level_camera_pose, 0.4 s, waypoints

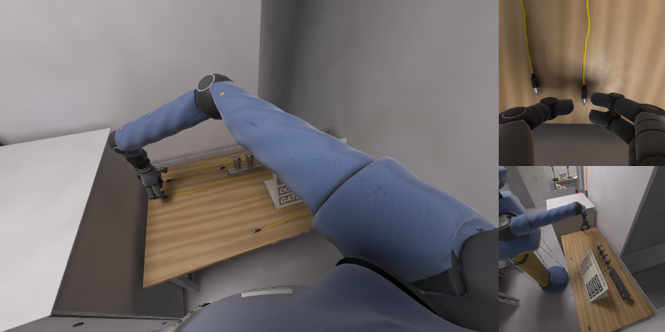R -468 783 521, 1 100 0, 27 0 -96, 24, tips 0 -24 158, 15 23 160, -15 22 160. Base. Head -15 48. Camera 848, 0 75 66, 100 0 0
R383696380501600500527500404024t500500500i500500500m500500500 B500500500 E500500

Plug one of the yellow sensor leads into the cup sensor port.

R383712379501600500533500406024
